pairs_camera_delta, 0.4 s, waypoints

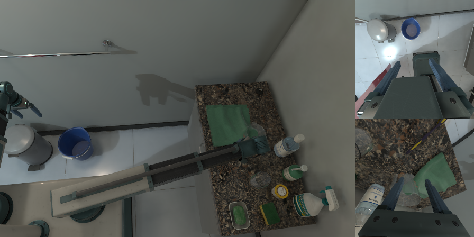R 339 139 1148, 2 14 99, -77 -63 10, 58. L -753 -16 1148, -8 44 90, 99 -7 12, 80. Camera 2075, 7 -44 -90

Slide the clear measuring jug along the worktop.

R: position x=+39 y=-9 z=-6 rotation rx=+8.1 ry=-3.2 rz=-18.4 grip=-4 | L: position x=+0 y=+0 z=+0 rotation rx=+0.0 ry=+0.0 rz=+0.0
